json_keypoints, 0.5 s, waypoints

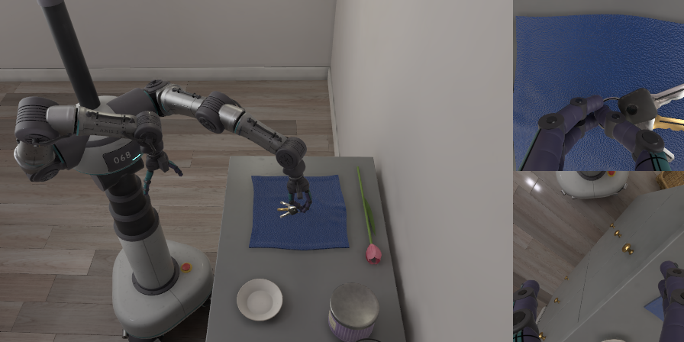R 272 16 181, 0 0 -100, 0 100 0, 83, tips 0 -50 96, 8 49 97, -8 49 97. L 510 275 67, 29 -3 -96, -66 -73 -18, 0, tips 0 3 95, 8 -2 97, -8 -3 97. Camera 1026 -302 1009, -54 44 -72, 67 74 -4
{"right": {"points": [272.1, 16.1, 300.6, 272.2, -35.5, 180.6, 272.1, 67.7, 180.6], "thumb": [0.0, -49.8, 96.1], "index": [7.6, 49.0, 96.9], "middle": [-7.6, 49.0, 96.9]}, "left": {"points": [475.4, 278.5, 182.2, 503.2, 268.1, 65.5, 516.4, 282.7, 69.1], "thumb": [0.0, 2.7, 95.4], "index": [7.6, -2.2, 96.8], "middle": [-7.6, -2.8, 97.1]}}

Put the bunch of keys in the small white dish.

{"right": {"points": [268.8, -49.9, 300.9, 269.0, -101.4, 180.9, 268.8, 1.8, 181.0]}, "left": {"points": [482.8, 206.8, 178.6, 545.0, 178.2, 79.5, 552.3, 197.2, 80.7], "thumb": [0.0, -17.4, 81.0], "index": [7.6, 14.7, 86.6], "middle": [-7.6, 15.6, 85.6]}}
